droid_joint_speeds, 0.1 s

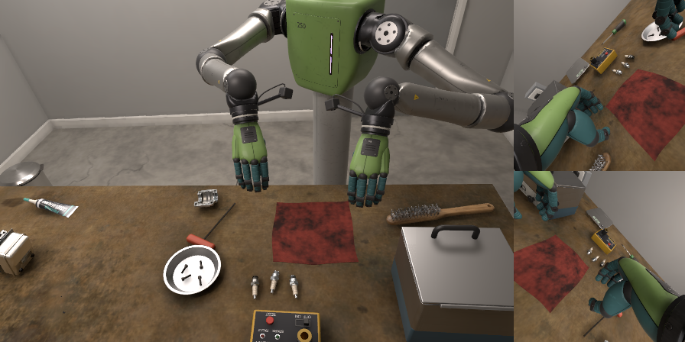R joints 83 -4 -74 66 65 -67 18, 595 195 1071, 0 -1 -100, 64 77 -1, 38, tips 15 22 124, 21 74 125, 4 76 125, -12 75 122, -28 77 109. L joints 27 70 -16 124 49 -90 56, 479 390 1049, 0 0 -100, -93 -36 0, 37, tips 15 -22 124, 21 -73 125, 4 -75 125, -12 -75 122, -28 -77 109. Camera 1015 664 1611, -51 -58 -64, -69 72 -10

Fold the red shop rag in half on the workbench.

[0.07, -0.18, -0.56, -0.25, 0.32, 0.54, -0.03, 0.69, 0.002, 0.089, -0.015, 0.000, -0.053, -0.013, 0.000, -0.018, -0.011, 0.000, 0.000, 0.000, 0.000, 0.000, 0.000, -0.14, -0.15, -0.16, -0.03, -0.29, 0.13, 0.08, 0.69, 0.002, -0.109, -0.014, 0.000, 0.047, -0.002, 0.000, 0.036, 0.001, 0.000, 0.000, 0.000, 0.000, 0.000, 0.000]
